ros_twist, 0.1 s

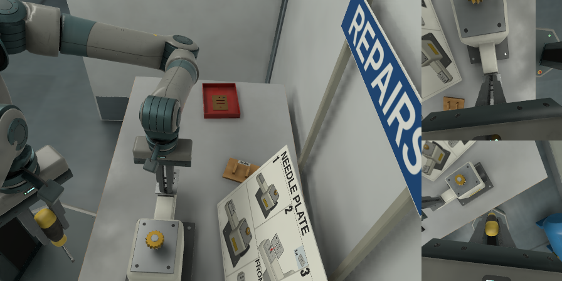R 397 -139 291, 0 0 -100, -42 -91 0, 29. L 511 109 125, -1 -1 -100, -97 -24 1, 8. Base. Camera 724 -343 870, -15 64 -75, 96 27 4

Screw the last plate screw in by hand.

right_twist: {linear: {x: 0.000, y: 0.000, z: 0.000}, angular: {x: 0.00, y: 0.00, z: 0.00}}
right_gripper: {position: 0.000}
left_twist: {linear: {x: 0.000, y: 0.000, z: 0.000}, angular: {x: 0.01, y: -0.01, z: -1.45}}
left_gripper: {position: 0.005}
cmd_vel: {linear: {x: 0.000, y: 0.000}, angular: {z: 0.00}}
